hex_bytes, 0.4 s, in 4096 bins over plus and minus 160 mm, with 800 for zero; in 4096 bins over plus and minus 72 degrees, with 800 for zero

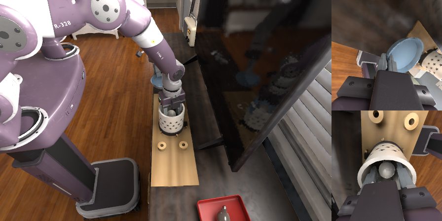R 19 525 455, 0 100 0, -93 0 -37, 51. L -49 542 766, 17 91 -38, 38 -41 -83, 7. Base. Camera 1540, -1 74 67, 100 1 0

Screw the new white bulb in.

84B8354AB8038017B97457B69967AB800800800F2D800800800
